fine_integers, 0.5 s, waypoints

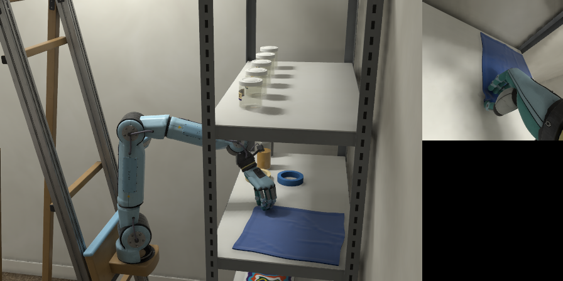R 780 -55 965, 3 -1 -100, 84 -54 3, 26, tips 14 24 125, 21 65 125, 4 65 125, -12 66 122, -28 71 110. Camera 941 -1700 1815, -20 92 -34, 98 20 -2
78031,-5483,96488,27302,14981,293,2613,1442,2396,12460,2081,6520,12543,415,6498,12515,-1232,6571,12176,-2781,7100,10958

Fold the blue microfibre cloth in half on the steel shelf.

78702,-5938,96289,27287,14957,314,798,1512,3395,12469,2080,5525,12540,418,5554,12505,-1232,5605,12180,-2794,6040,10962
